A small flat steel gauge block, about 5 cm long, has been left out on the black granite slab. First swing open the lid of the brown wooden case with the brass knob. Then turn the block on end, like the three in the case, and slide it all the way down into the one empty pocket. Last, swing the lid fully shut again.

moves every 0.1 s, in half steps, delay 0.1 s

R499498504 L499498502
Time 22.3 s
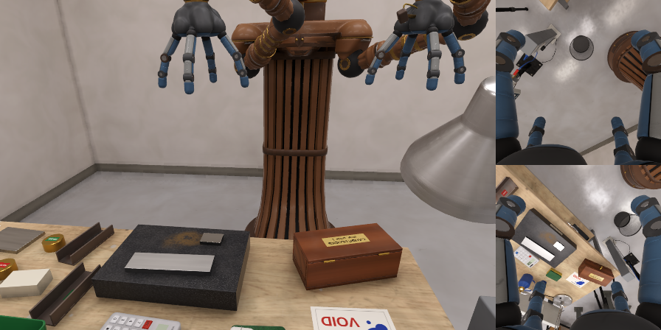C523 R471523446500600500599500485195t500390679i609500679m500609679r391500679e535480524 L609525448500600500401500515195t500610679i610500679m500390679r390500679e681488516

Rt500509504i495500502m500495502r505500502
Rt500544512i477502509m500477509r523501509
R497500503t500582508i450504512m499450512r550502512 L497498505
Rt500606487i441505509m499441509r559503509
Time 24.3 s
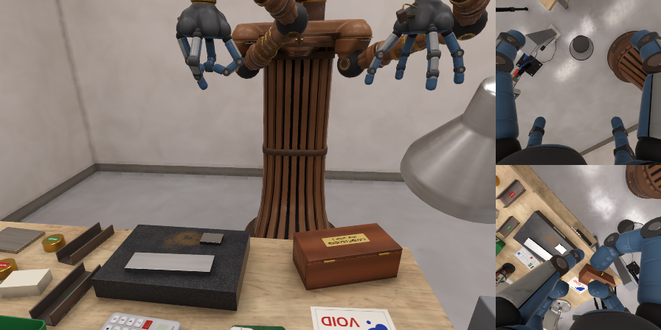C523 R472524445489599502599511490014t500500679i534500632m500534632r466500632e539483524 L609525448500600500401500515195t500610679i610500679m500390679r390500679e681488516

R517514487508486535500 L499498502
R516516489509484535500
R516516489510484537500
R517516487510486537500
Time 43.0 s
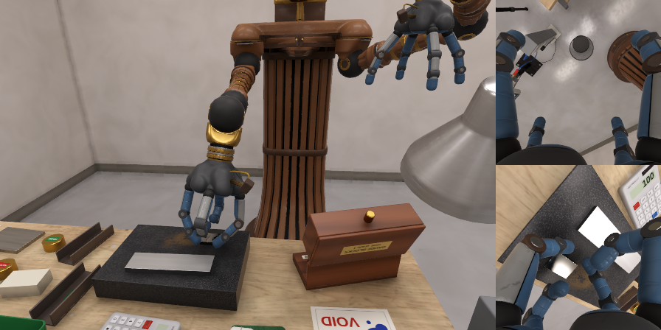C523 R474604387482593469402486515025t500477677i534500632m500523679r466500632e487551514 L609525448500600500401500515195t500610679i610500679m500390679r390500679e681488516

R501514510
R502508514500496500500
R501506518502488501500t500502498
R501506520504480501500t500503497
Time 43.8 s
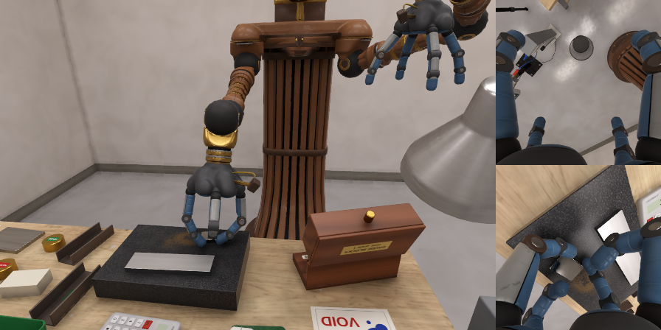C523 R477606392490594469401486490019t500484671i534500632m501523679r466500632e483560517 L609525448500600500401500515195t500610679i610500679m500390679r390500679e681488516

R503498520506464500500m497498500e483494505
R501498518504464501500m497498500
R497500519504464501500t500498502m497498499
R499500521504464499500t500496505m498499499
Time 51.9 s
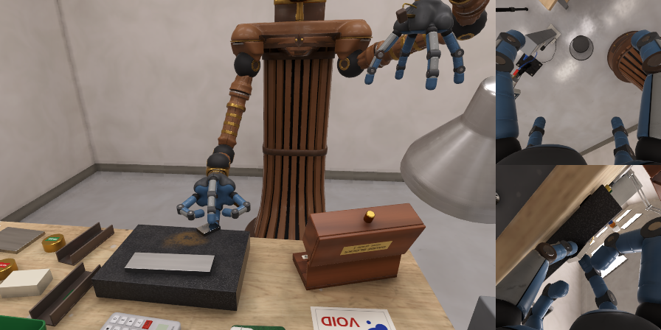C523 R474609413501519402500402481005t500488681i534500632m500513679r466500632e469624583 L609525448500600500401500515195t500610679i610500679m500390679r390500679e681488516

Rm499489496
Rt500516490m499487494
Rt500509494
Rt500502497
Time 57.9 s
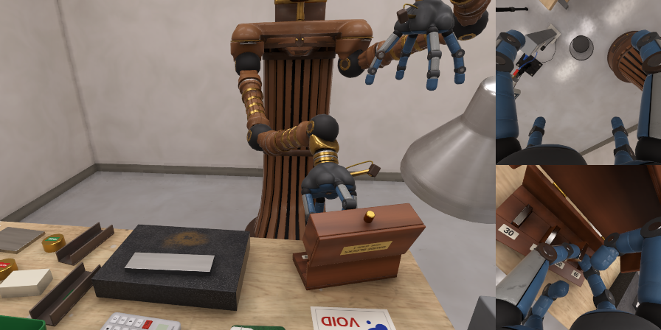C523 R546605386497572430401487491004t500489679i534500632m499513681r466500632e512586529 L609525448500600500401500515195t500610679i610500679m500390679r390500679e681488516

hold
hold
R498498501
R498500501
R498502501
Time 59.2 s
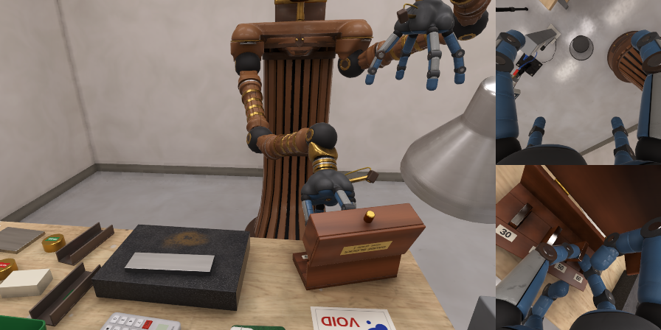C523 R546609385497567426401487492004t500489679i534500632m499513681r466500632e511589531 L609525448500600500401500515195t500610679i610500679m500390679r390500679e681488516

R498506509494500500500
R500502508494500500500
R500504508496500499500
hold
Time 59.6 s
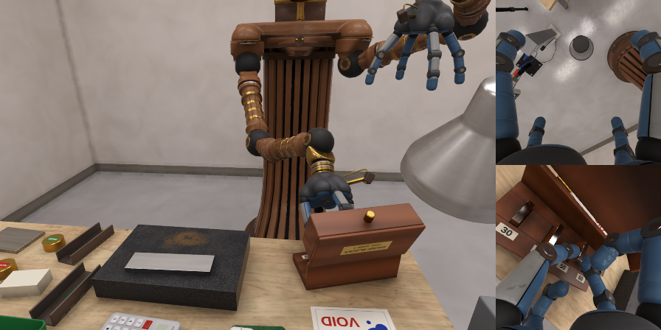C523 R546610387497564423401487493004t500489679i534500632m499513681r466500632e510594534 L609525448500600500401500515195t500610679i610500679m500390679r390500679e681488516

hold
hold
Rt500496500m500503500
hold
Rt500495501
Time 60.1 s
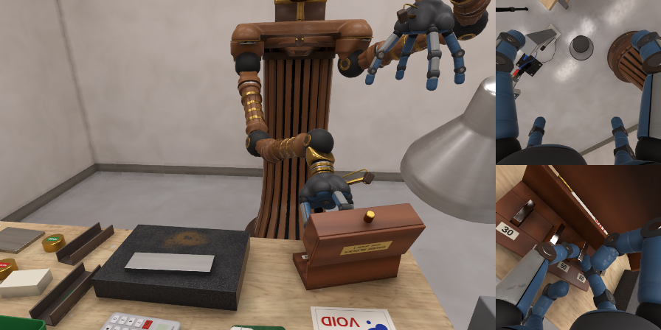C523 R546610387497563423401487493008t500487679i534500632m500515681r466500632e510594535 L609525448500600500401500515195t500610679i610500679m500390679r390500679e681488516

Rt500495501m500503501
R497498503t500495501m500501500
Rt500495501m500502500
Rt500496500m500503500
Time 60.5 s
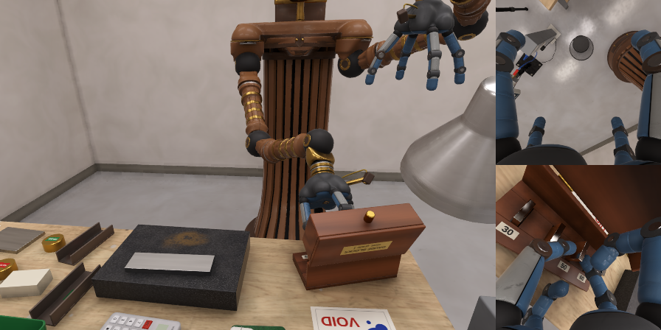C523 R545611387498563423401487493015t500481680i534500632m500516681r466500632e510594535 L609525448500600500401500515195t500610679i610500679m500390679r390500679e681488516

Rt500495501
Rt500495501m500502500
Rt500497500m500500499
Rt500501499
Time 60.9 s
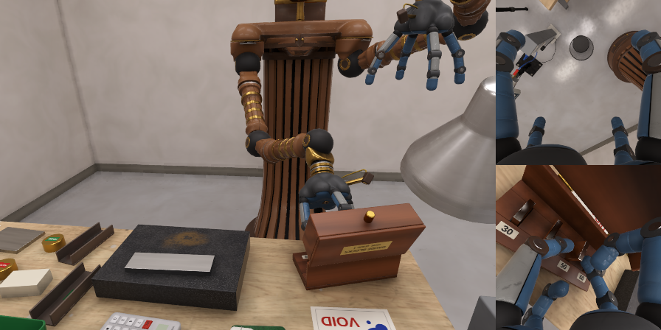C523 R545611387498563423401487493024t500476681i534500632m500519681r466500632e510594535 L609525448500600500401500515195t500610679i610500679m500390679r390500679e681488516

Rt500505497
Rt500506498
R500494506m500501499e494494493
R499490511
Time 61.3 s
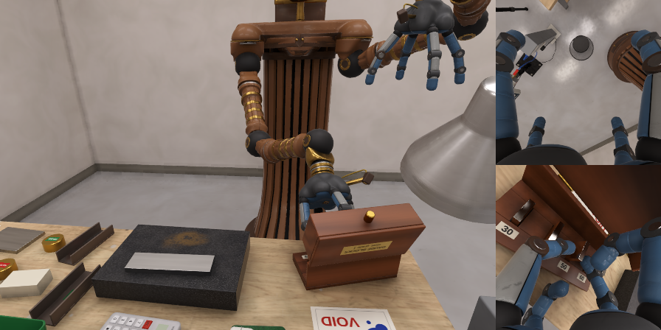C523 R546611387498563423401487493018t500481678i534500632m500518680r466500632e510594535 L609525448500600500401500515195t500610679i610500679m500390679r390500679e681488516

R495486514
R493482521
R493476527501496502500
R493472535502492506500
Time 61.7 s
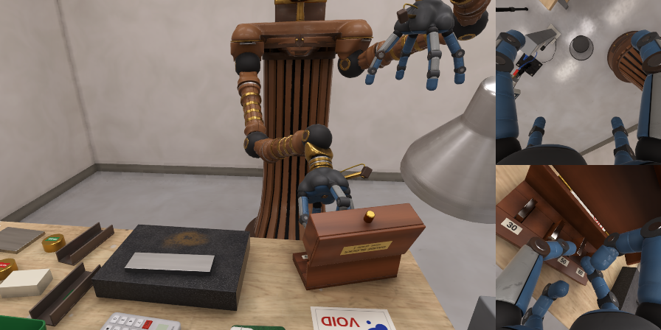C523 R545607390498563422401487492018t500482678i534500632m500519679r466500632e508596536 L609525448500600500401500515195t500610679i610500679m500390679r390500679e681488516

R493464543503488510500
R491460550502484514500
R491466542502486514500
R496476530503490510500
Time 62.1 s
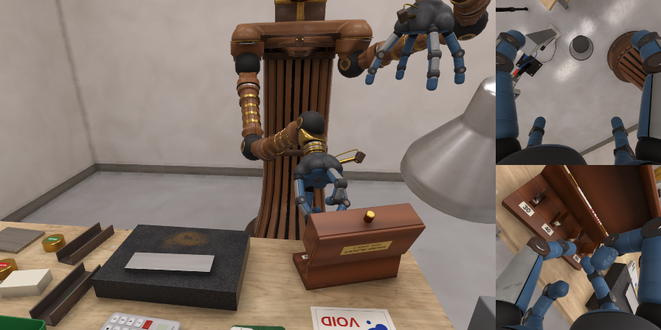C523 R544600399500564423404479482018t500482678i534500632m500519679r466500632e505600539 L609525448500600500401500515195t500610679i610500679m500390679r390500679e681488516

R496488516504494505500
hold
R499498502500500500500
hold
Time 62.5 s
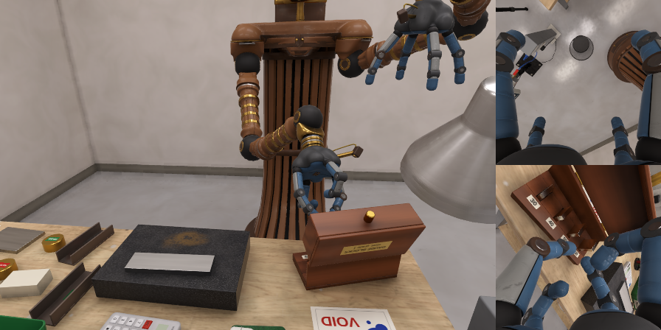C523 R543598402501565424405476478018t500482678i534500632m500519679r466500632e504600540 L609525448500600500401500515195t500610679i610500679m500390679r390500679e681488516

R499496502t500507501m500502491
R498492501501496504500t500517501m500509466
R500488500502490508500m500516456
R503480497501482512500
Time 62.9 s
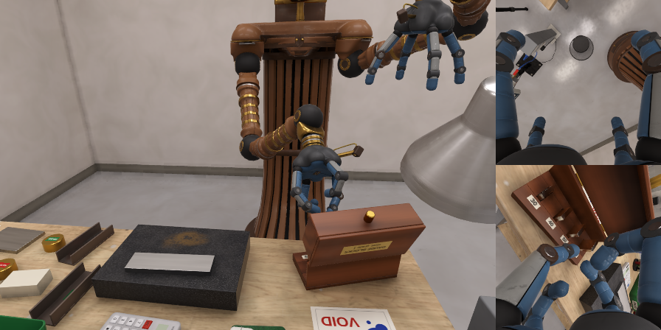C523 R543597402501565424406474476008t500493680i534500632m500520655r466500632e504600540 L609525448500600500401500515195t500610679i610500679m500390679r390500679e681488516

R505472496503476518500t500506498
R507468496504474522500t500502499
R507466494504472524500t500501500
R507464494504470524500
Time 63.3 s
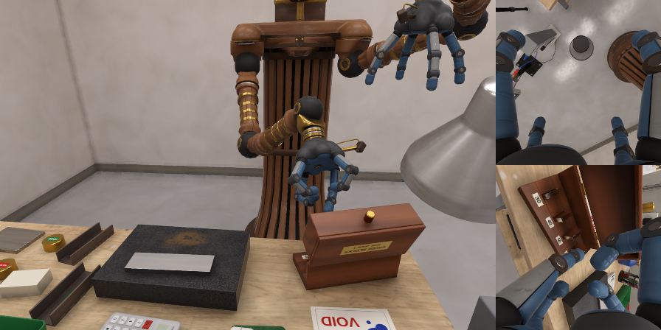C523 R545592400505567426417462460014t500500678i534500632m500534633r466500632e502596536 L609525448500600500401500515195t500610679i610500679m500390679r390500679e681488516

R505464495504470522500
R507466494504472522500e485454467
R507466496506472523500
R505464495506472523500
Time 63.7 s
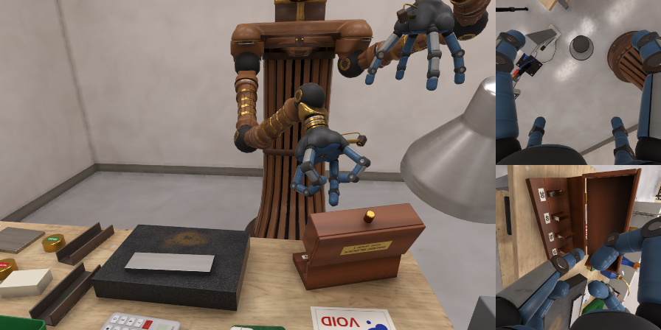C523 R547584399508572431439449440015t500500679i534500632m500534633r466500632e498585528 L609525448500600500401500515195t500610679i610500679m500390679r390500679e681488516

R507464494504470522500
R509466494504470522500
R508466492504472524500
R507468481504472524500
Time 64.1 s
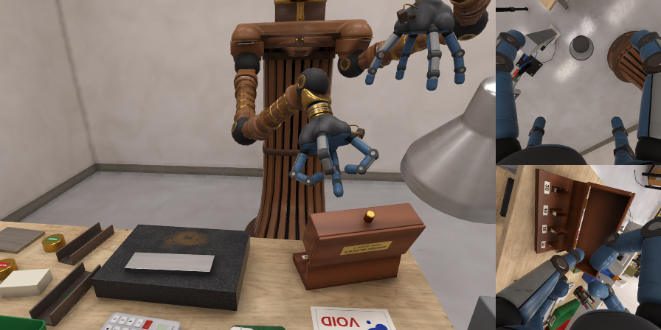C523 R549578397510575434460443428015t500500679i534500632m500534633r466500632e497578523 L609525448500600500401500515195t500610679i610500679m500390679r390500679e681488516

R506472469504470522500
R507476457504470522500
R507478448504472524500
R508478444504474522500
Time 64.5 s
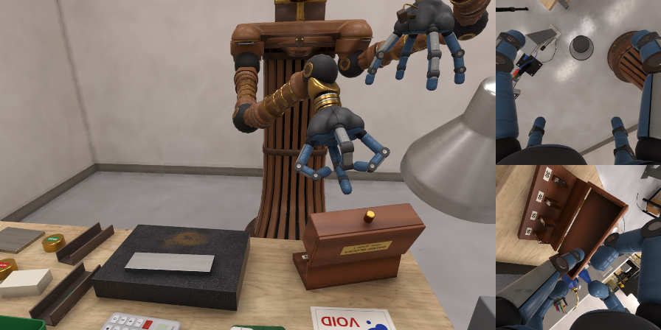C523 R551573387510580440491441420015t500500679i534500632m500534633r466500632e501558515 L609525448500600500401500515195t500610679i610500679m500390679r390500679e681488516

R508480446503474520500
R506488453502480516500
R506496461501488510500
R503500474499494504500
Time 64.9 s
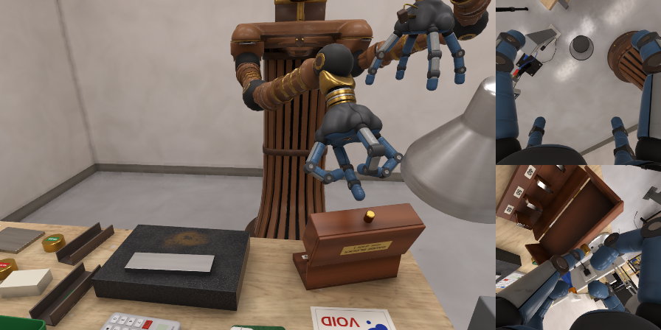C523 R553571376509582444510443418015t500500679i534500632m500534633r466500632e509542511 L609525448500600500401500515195t500610679i610500679m500390679r390500679e681488516

R500502485
hold
hold
hold
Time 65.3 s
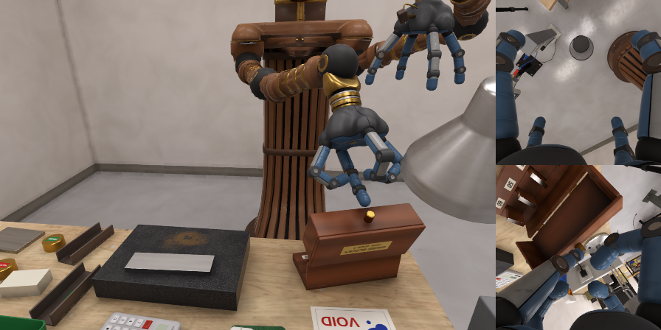C523 R554571373509582444512443418015t500500679i534500632m500534633r466500632e515532511 L609525448500600500401500515195t500610679i610500679m500390679r390500679e681488516

hold
hold
hold
R498498509
hold
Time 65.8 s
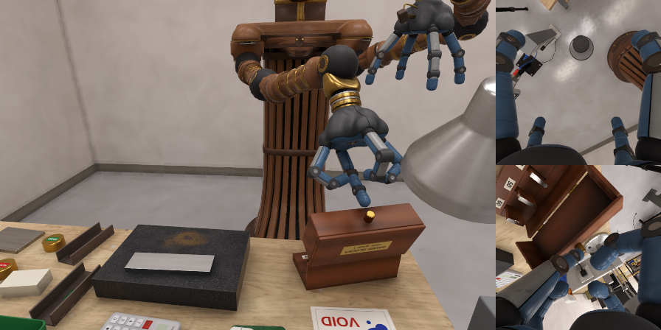C523 R554571373509582444512443419015t500500679i534500632m500534633r466500632e515533511 L609525448500600500401500515195t500610679i610500679m500390679r390500679e681488516

R496498509
hold
R498498507
hold
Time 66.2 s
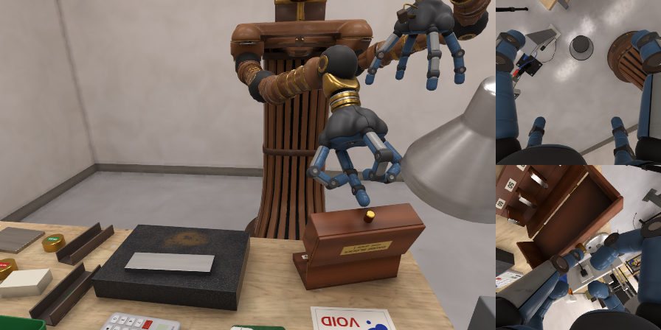C523 R553571373509582444512443419015t500500679i534500632m500534633r466500632e514535511 L609525448500600500401500515195t500610679i610500679m500390679r390500679e681488516

R498500507
R497506505
R497512505498500501500
R496516507
R494516514
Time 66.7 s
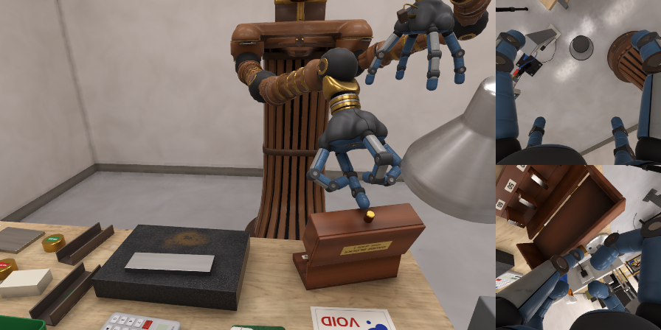C523 R554573373508582443512443419015t500500679i534500632m500534633r466500632e514536511 L609525448500600500401500515195t500610679i610500679m500390679r390500679e681488516

R494510524
R493508535
R491510542t500497501
R488514549
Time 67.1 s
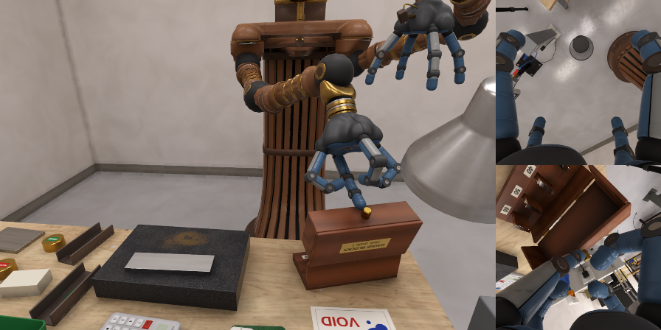C523 R553575377508582443512442419012t500502678i534500632m500534633r466500632e509545512 L609525448500600500401500515195t500610679i610500679m500390679r390500679e681488516

R489518557t500496502e459560517
R489526559498500499500e456570522
R489534559493500498500e458580530
R489540557491500498500t500501500
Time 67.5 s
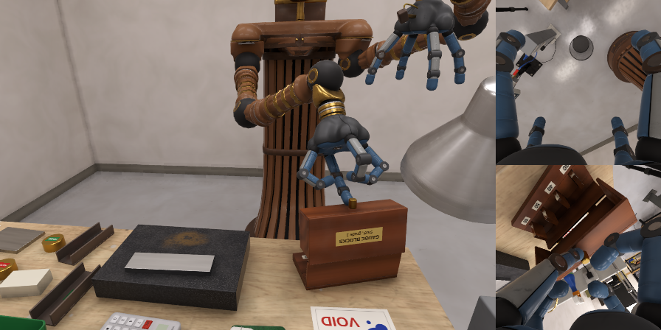C523 R551580390509580441512440421016t500499679i534500632m500534633r466500632e496566518 L609525448500600500401500515195t500610679i610500679m500390679r390500679e681488516

R491546552489500499500
R494552545489498499500
R494558537489498499500
R493562529489500497500t500499500
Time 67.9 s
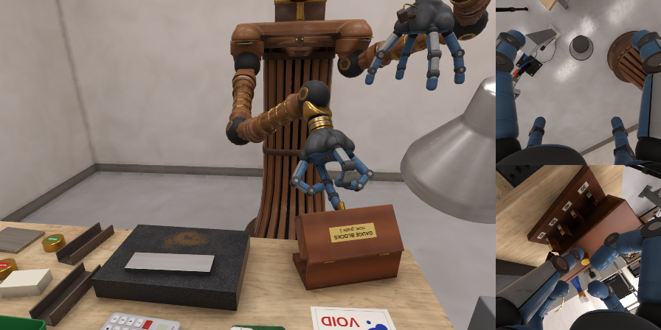C523 R549591400510575434512434426016t500499680i534500632m500534633r466500632e490583527 L609525448500600500401500515195t500610679i610500679m500390679r390500679e681488516

R496566522489500497500
R495564514489500499500t500501499
R498562507489500499500
R499554502489500499500t500503498e497532528
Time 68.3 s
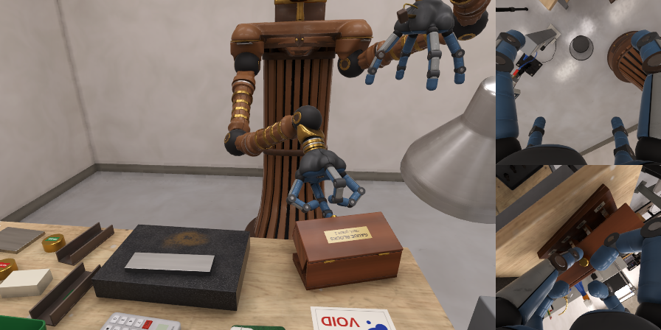C523 R549603403511570429511429431017t500498680i534500632m500534633r466500632e489593535 L609525448500600500401500515195t500610679i610500679m500390679r390500679e681488516

R498544499491500498500e497522519
R498530499493500498500t500502499e500514515
R499522504496500499500t500502499e501514512
R497514513e499512511
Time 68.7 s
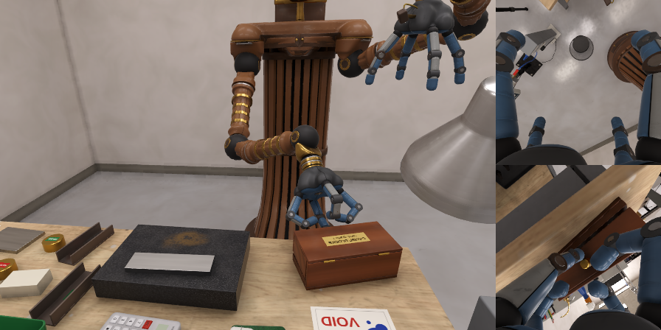C523 R549614402512565425510424435015t500500678i534500632m500534633r466500632e488599540 L609525448500600500401500515195t500610679i610500679m500390679r390500679e681488516

R496506518498500499500t500501500
R497498513t500499501
hold
hold
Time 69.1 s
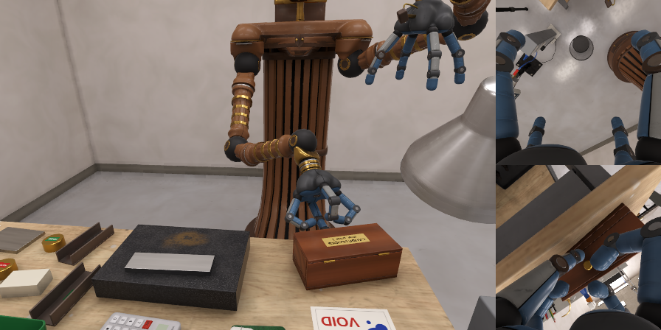C523 R549616405512564424509423437014t500501678i534500632m500534633r466500632e488602543 L609525448500600500401500515195t500610679i610500679m500390679r390500679e681488516

hold
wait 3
R496498501
hold
R498498501
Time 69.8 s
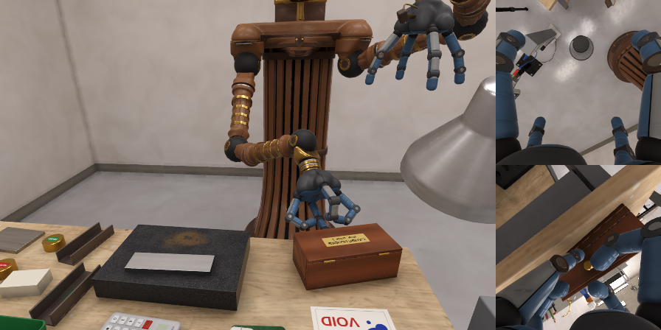C523 R548616405512564424509423437014t500500679i534500632m500534633r466500632e488602543 L609525448500600500401500515195t500610679i610500679m500390679r390500679e681488516

hold
hold
R497494513
R494490524
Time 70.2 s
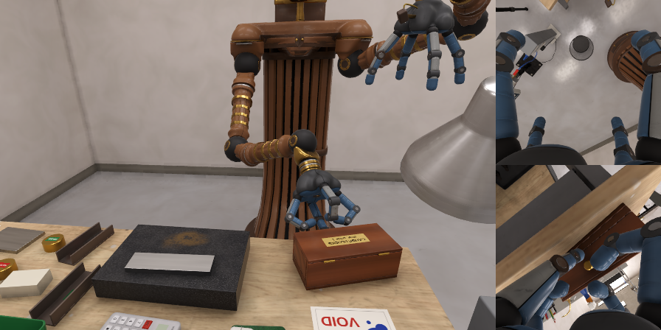C523 R548615405512564424509423437014t500500679i534500632m500534633r466500632e487603543 L609525448500600500401500515195t500610679i610500679m500390679r390500679e681488516

R487476537502500501500
R481456545
R475434544506500500500
R472418541509500502500
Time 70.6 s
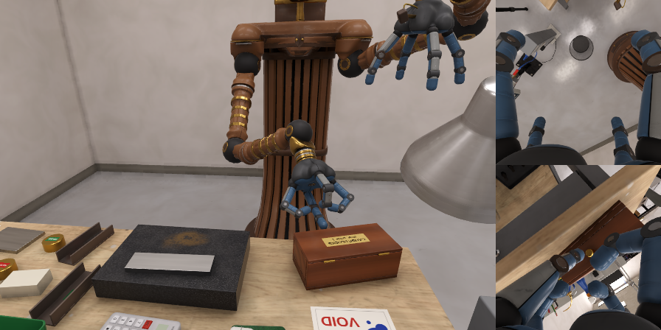C523 R546609413512565425510424436014t500500679i534500632m500534633r466500632e486605546 L609525448500600500401500515195t500610679i610500679m500390679r390500679e681488516

R470410535509502502500
R471416531509502502500e481462468
R477434523507500502500
R485454514504500501500
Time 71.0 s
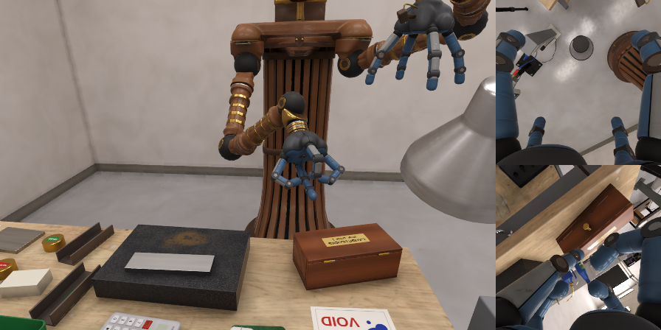C523 R539590420510569429510428431014t500500679i534500632m500534633r466500632e481599541 L609525448500600500401500515195t500610679i610500679m500390679r390500679e681488516

R492478508504500501500
hold
hold
hold
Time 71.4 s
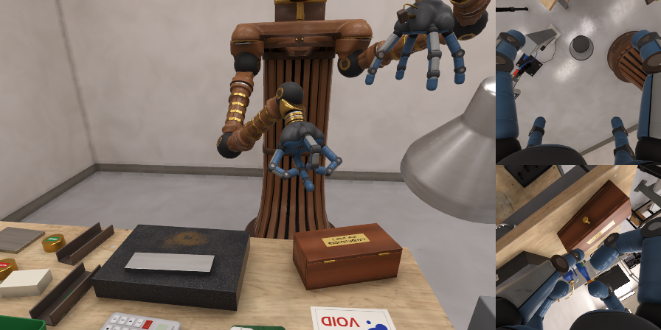C523 R538588421510571430511429430014t500500679i534500632m500534633r466500632e480597540 L609525448500600500401500515195t500610679i610500679m500390679r390500679e681488516

Rt500499500i500500501r500500501
Rt500483507i504500514m500504513r495500514
Rt500448513i524500537m500524537r476500537
Rt500421507i555500544m500555544r445500544
Rt500415494i567500529m500567529r433500529
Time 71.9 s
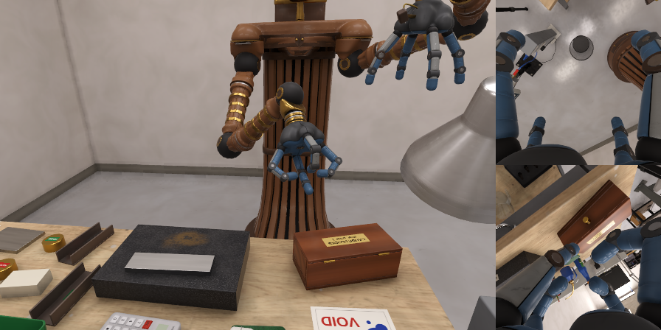C523 R538588421510571430511429430043t500478687i541500651m500541651r459500651e480597540 L609525448500600500401500515195t500610679i610500679m500390679r390500679e681488516

Rt500446490
Rt500476492r478500499
Rt500490495i507500498m500507498r493500498
Rr497500499
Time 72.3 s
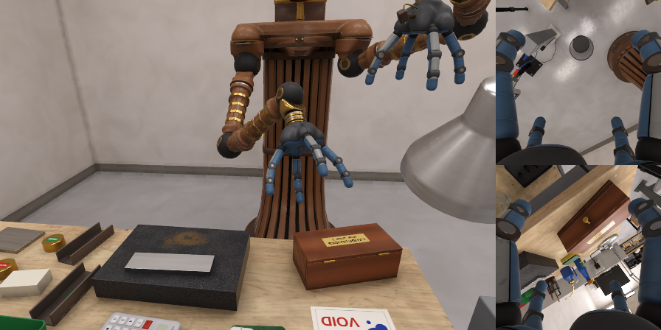C523 R538588421510571430511429430191t500396682i607500680m500607680r393500680e480597540 L609525448500600500401500515195t500610679i610500679m500390679r390500679e681488516

hold
hold
hold
hold
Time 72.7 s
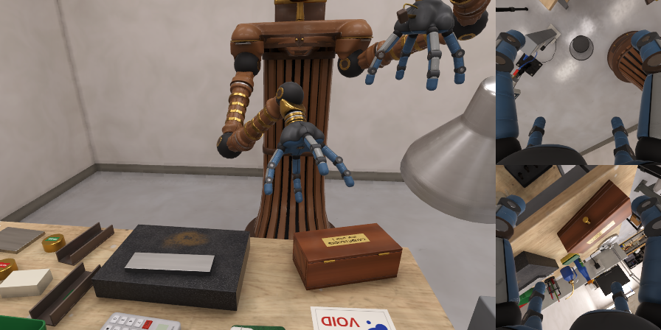C523 R538588421510571430511429430195t500390679i609500679m499610678r390500679e480597540 L609525448500600500401500515195t500610679i610500679m500390679r390500679e681488516

hold
hold
hold
hold
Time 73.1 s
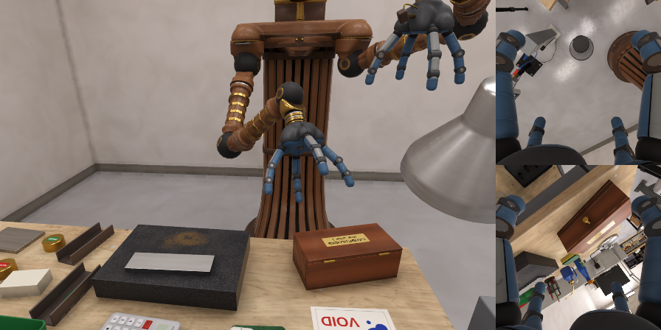C523 R538588421510571430511429430195t500390679i610500678m499610678r390500679e480597540 L609525448500600500401500515195t500610679i610500679m500390679r390500679e681488516

hold
hold
hold
hold
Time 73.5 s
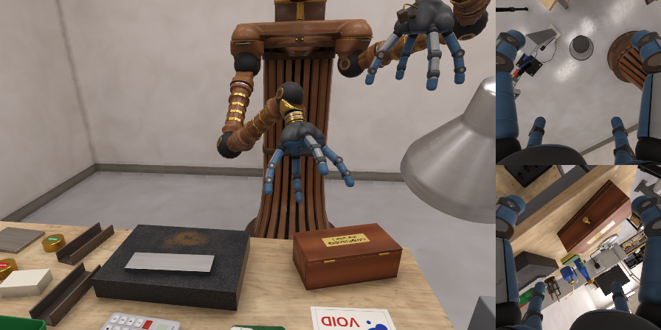C523 R538588421510571430511429430195t500390679i610500678m500610678r390500679e480597540 L609525448500600500401500515195t500610679i610500679m500390679r390500679e681488516

done
